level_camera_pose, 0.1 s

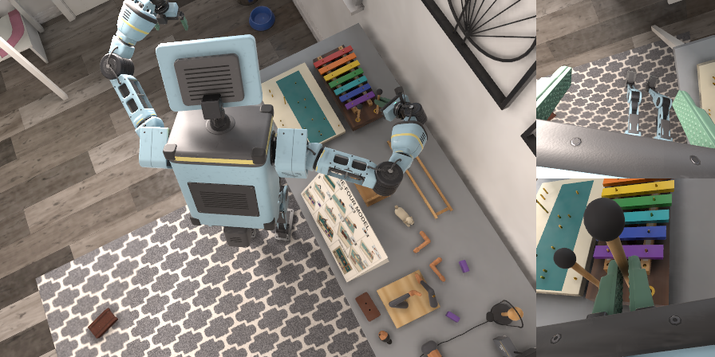R 240 1743 866, -54 58 61, 76 3 65, 9. L -582 1519 1136, 0 100 0, 100 0 -9, 110. Base. Camera 1926, -12 95 30, 99 12 0
R560936466446558561576503565009 L354880534500600500600500491110 B500500500

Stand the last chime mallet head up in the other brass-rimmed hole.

R561938471444551566577500564000 L355880534500600500600500491110
